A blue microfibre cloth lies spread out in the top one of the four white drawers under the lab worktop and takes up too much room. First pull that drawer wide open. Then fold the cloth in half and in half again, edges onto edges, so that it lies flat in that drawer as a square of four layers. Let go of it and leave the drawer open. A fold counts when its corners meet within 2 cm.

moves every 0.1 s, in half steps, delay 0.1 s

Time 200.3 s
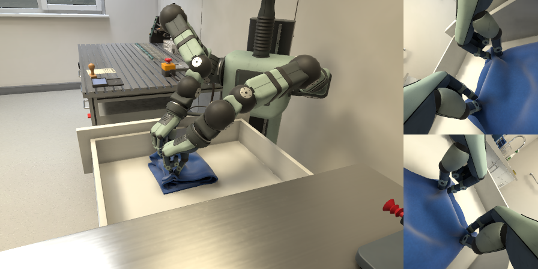C527 R478609422495600497432494427000t512534604i513548605m506538553r492536547e480524495 L488609400494600498600506495000t511468604i514453606m506462553r492464547e574549439

R509458503497500508500 L511458504496500507500
R535436514497500509500 L533434513495500509500
R549424518497500509500e535468520 L549424518494500511500
R559426524497500509500 L559424524497500509500
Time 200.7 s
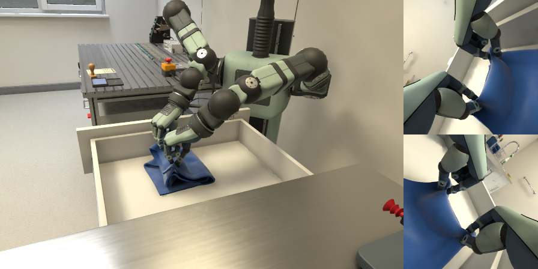C527 R481599422489599496433490427000t512534604i513548605m506538553r492536547e483521497 L490600400490599495599510496000t511468604i514453606m506462553r492464547e577544439

R567432527497500508500 L569432527497500508500
R573444529498500506500 L574444531e589452507
R575454529499500504500 L578454532499500502500
R568470529 L570468530
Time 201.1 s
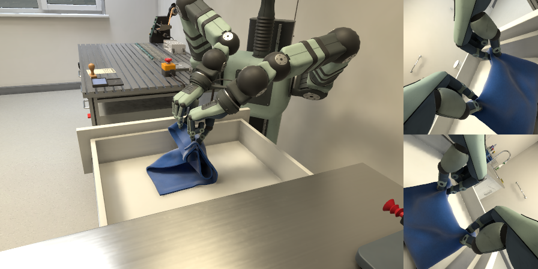C527 R495586428485599494433485427000t512534604i513548605m506538553r492536547e493513502 L505587406485599493599515496000t511468604i514453606m506462553r492464547e595531441

R559480526 L559480524
R544488519 L542488518500502500500
R529490514 L529492514
R514494509 L516494508
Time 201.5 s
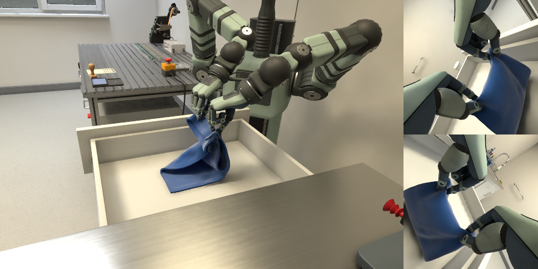C527 R506583432484599494434485427000t512534604i513548605m506538553r492536547e501510505 L516583410484598493599516495000t511468604i514453606m506462553r492464547e609526443

hold
R499500502 L499498502
hold
hold
